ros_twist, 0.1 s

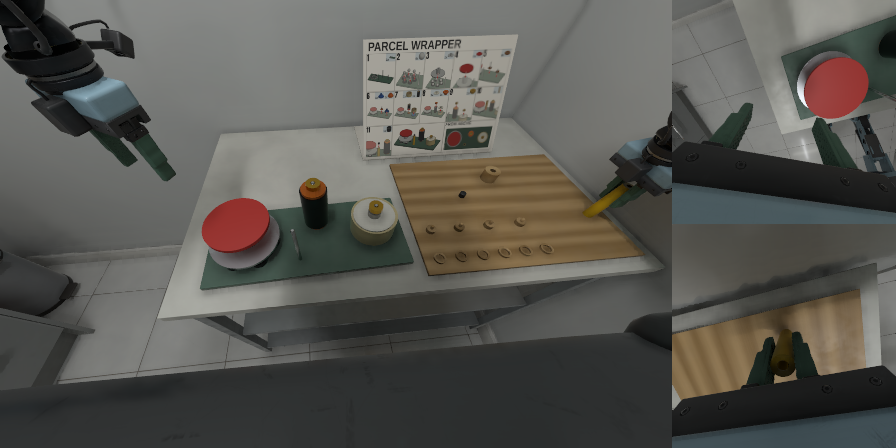R 500 -675 70, 1 -20 -98, -100 -1 -1, 21. L 509 274 223, 0 0 -100, -47 -88 0, 76. Base. Head -5 54. Camera 201 -6 457, 58 -5 -81, -8 -100 0

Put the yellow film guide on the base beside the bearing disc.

right_twist: {linear: {x: -0.002, y: -0.001, z: 0.056}, angular: {x: 0.00, y: 0.00, z: 0.00}}
right_gripper: {position: 0.015}
left_twist: {linear: {x: 0.000, y: 0.000, z: 0.000}, angular: {x: 0.00, y: 0.00, z: 0.00}}
left_gripper: {position: 0.076}
cmd_vel: {linear: {x: 0.000, y: 0.000}, angular: {z: 0.00}}
head: {pan: 0.00, tilt: 0.00}
